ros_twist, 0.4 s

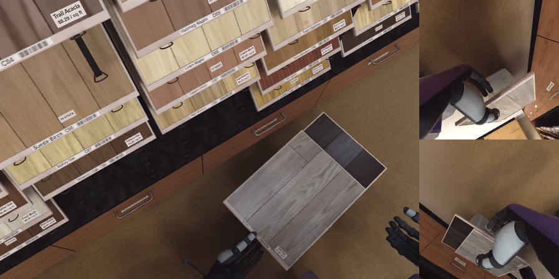R 338 -632 421, 97 14 -18, -17 -2 -98, 106, tips 26 16 217, 36 148 219, 7 148 220, -22 149 213, -49 153 191. L 598 -118 273, 18 -97 14, -3 14 99, 63, tips 26 -37 218, 37 -127 220, 7 -126 219, -22 -128 213, -48 -131 191. Camera 533 125 1899, 30 -19 -93, -53 -85 0

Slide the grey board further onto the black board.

right_twist: {linear: {x: 0.000, y: 0.000, z: 0.000}, angular: {x: 0.00, y: 0.00, z: 0.00}}
right_gripper: {position: 0.106}
right_thumb: {thumb_x: 0.000, thumb_y: 0.000, thumb_z: 0.000}
right_index: {index_x: 0.000, index_y: 0.000, index_z: 0.000}
right_middle: {middle_x: 0.000, middle_y: 0.000, middle_z: 0.000}
right_ring: {ring_x: 0.000, ring_y: 0.000, ring_z: 0.000}
right_little: {little_x: 0.000, little_y: 0.000, little_z: 0.000}
left_twist: {linear: {x: -0.020, y: 0.080, z: 0.033}, angular: {x: 0.02, y: 0.02, z: -0.01}}
left_gripper: {position: 0.063}
left_thumb: {thumb_x: 0.000, thumb_y: 0.000, thumb_z: 0.000}
left_index: {index_x: 0.000, index_y: 0.000, index_z: 0.000}
left_middle: {middle_x: 0.000, middle_y: 0.000, middle_z: 0.000}
left_ring: {ring_x: 0.000, ring_y: 0.000, ring_z: 0.000}
left_little: {little_x: 0.000, little_y: 0.000, little_z: 0.000}
